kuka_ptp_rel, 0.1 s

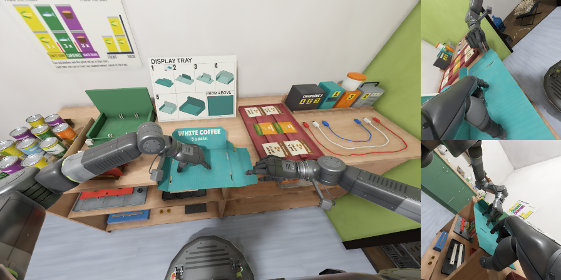R joints 12 80 -36 118 157 -37 -111, 340 -197 19, 26 57 -78, 9 79 60, 39, tips 15 10 124, 15 84 126, 6 44 74, -10 40 66, -22 39 60. L joints 66 38 -71 115 77 -63 -20, 393 26 14, 10 0 -99, -3 100 0, 72, tips 15 12 123, 15 -106 124, 7 -43 74, -10 -40 66, -21 -39 60. Torso joints 258. Base. Head -5 44. Camera 108 -9 495, 67 -6 -74, -9 -100 1

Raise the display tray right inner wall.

L: PTP_REL {A1 -0.02, A2 0.08, A3 0.03, A4 0.02, A5 0.05, A6 0.00, A7 -0.07}
L: GRIP(71.2)
